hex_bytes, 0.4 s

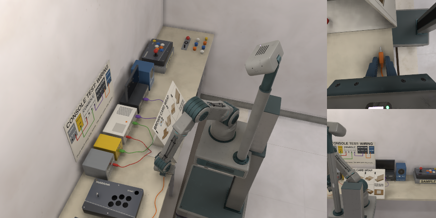R 34 1488 928, 10 93 35, 96 0 -28, 19. Base. Camera 1505, 1 72 69, 100 -1 0

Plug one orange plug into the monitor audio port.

8017FF80A7EB7F47F8E47800800800
